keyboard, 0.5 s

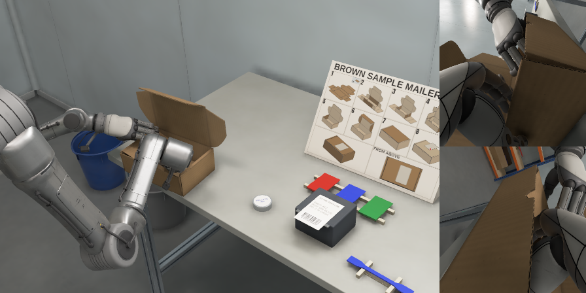R -209 1026 1381, 31 82 48, -76 -10 65, 54, tips 13 15 134, 25 86 136, 7 86 135, -12 86 131. L -302 980 1487, 64 65 41, -74 38 55, 46, tips 14 -21 134, 24 -87 135, 7 -79 135, -11 -79 131. Base. Camera 1846, -4 57 82, 100 8 0

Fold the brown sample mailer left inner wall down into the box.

R> x4 L> a4 f10 w3 i5 q1 j5 x8 index 1 2 1 ring 0 1 0
